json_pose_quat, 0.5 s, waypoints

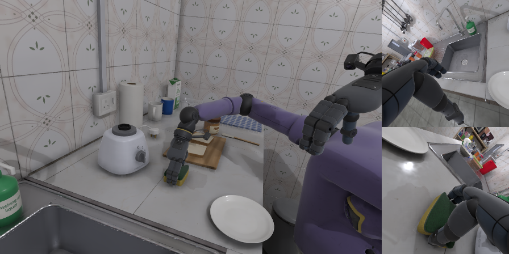R 532 -444 18, 5 -4 -100, 69 73 0, 72, tips 17 -4 105, 26 84 106, 7 84 106. L 449 -61 314, 0 0 -100, -100 0 0, 83, tips 17 11 104, 26 -92 107, 7 -92 107. Camera 817 115 436, -46 -81 -36, -89 45 12
{"right": {"position": [0.532, -0.444, 0.018], "rotation": [0.032, 0.370, 0.928, -0.011], "gripper": 0.072, "thumb": [0.017, -0.004, 0.105], "index": [0.026, 0.084, 0.106], "middle": [0.007, 0.084, 0.106]}, "left": {"position": [0.449, -0.061, 0.314], "rotation": [0.000, -0.707, 0.707, 0.001], "gripper": 0.083, "thumb": [0.017, 0.011, 0.104], "index": [0.026, -0.092, 0.107], "middle": [0.007, -0.092, 0.107]}}

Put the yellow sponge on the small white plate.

{"right": {"position": [0.521, -0.466, 0.016], "rotation": [0.032, 0.370, 0.928, -0.012], "gripper": 0.057, "thumb": [0.017, 0.002, 0.106], "index": [0.026, 0.079, 0.107], "middle": [0.007, 0.080, 0.107]}}
